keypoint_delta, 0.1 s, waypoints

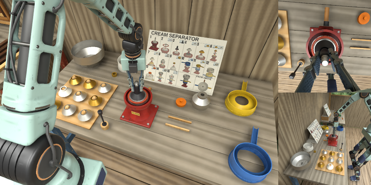R -52 623 613, 0 100 0, 100 0 -5, 25. Base. Camera 815, -5 73 68, 100 7 0

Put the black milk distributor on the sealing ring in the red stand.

R501499501483500499513500497
